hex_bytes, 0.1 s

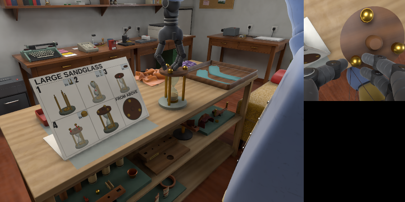R 82 265 919, 1 100 0, 97 -1 26, 25, tips 0 -24 176, 15 23 178, -15 23 178. Base. Camera 493, 0 44 90, 100 1 0

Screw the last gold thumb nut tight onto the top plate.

7F27FF7FC7FF7FF5A2D5C800800800800800800800800800800800800
